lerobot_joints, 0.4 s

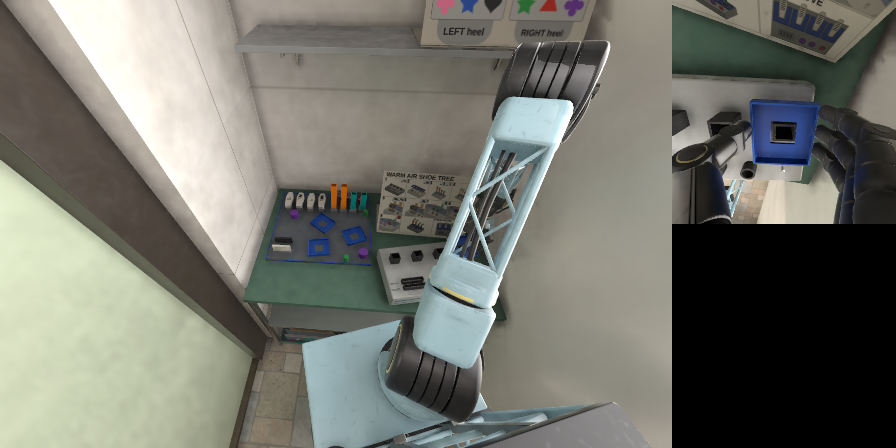R joints 36 41 -15 113 19 28 31, 460 -454 135, 0 -2 -100, -9 -100 2, 83, tips 0 -55 176, 30 52 178, 0 52 178, -30 52 178. Torso joints 605. Base. Camera 15 186 952, 62 -14 -77, -22 -98 0
{"j1.pos": 36.4, "j2.pos": 40.6, "j3.pos": -14.7, "j4.pos": 113.1, "j5.pos": 18.8, "j6.pos": 27.7, "j7.pos": 31.1, "grip.pos": 55, "thumb_x.pos": 0.0, "thumb_y.pos": -54.9, "thumb_z.pos": 175.8, "index_x.pos": 30.3, "index_y.pos": 51.9, "index_z.pos": 178.1, "middle_x.pos": 0.0, "middle_y.pos": 51.7, "middle_z.pos": 178.3, "ring_x.pos": -30.3, "ring_y.pos": 51.6, "ring_z.pos": 178.3, "t1.pos": 605.2, "forward.pos": 0.0, "left.pos": 0.0, "turn_left.pos": 0.0}

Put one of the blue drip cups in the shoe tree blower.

{"j1.pos": 36.7, "j2.pos": 40.5, "j3.pos": -14.7, "j4.pos": 113.3, "j5.pos": 18.8, "j6.pos": 27.6, "j7.pos": 30.7, "grip.pos": 45, "thumb_x.pos": 0.0, "thumb_y.pos": -42.6, "thumb_z.pos": 175.0, "index_x.pos": 30.3, "index_y.pos": 45.9, "index_z.pos": 178.0, "middle_x.pos": 0.0, "middle_y.pos": 44.8, "middle_z.pos": 178.1, "ring_x.pos": -30.3, "ring_y.pos": 44.7, "ring_z.pos": 178.1, "t1.pos": 605.2, "forward.pos": 0.0, "left.pos": 0.0, "turn_left.pos": 0.0}
